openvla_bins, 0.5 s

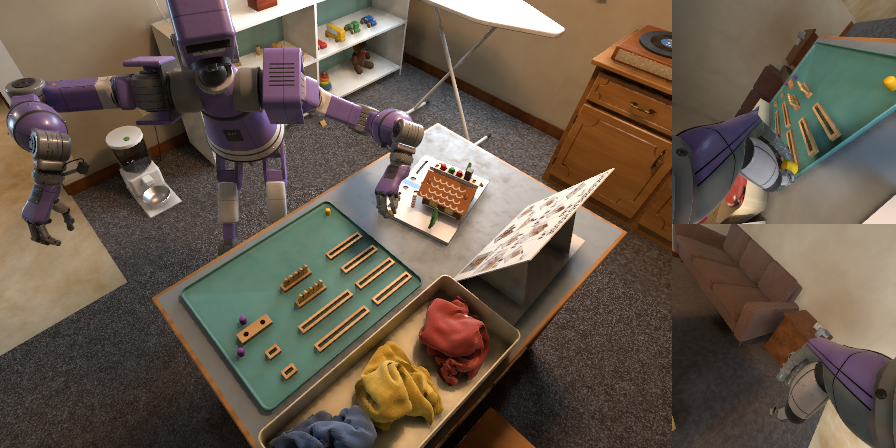R -690 23 1060, 1 65 76, -41 69 -59, 34, tips 15 22 125, 24 71 126, 6 71 125, -10 40 66. L 155 -34 1196, 20 85 49, 65 -49 58, 8, tips 14 -35 124, 24 -60 126, 6 -56 124, -10 -43 56. Base. Camera 1816, -1 -65 -76

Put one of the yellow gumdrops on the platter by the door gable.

128 128 128 128 128 128 90 128 128 128 128 128 128 128 128 128 128 128 128 145 72 183 114 137 118 0 128 128 128 128 128 128 128 128 128 128 128 128 128 128 128
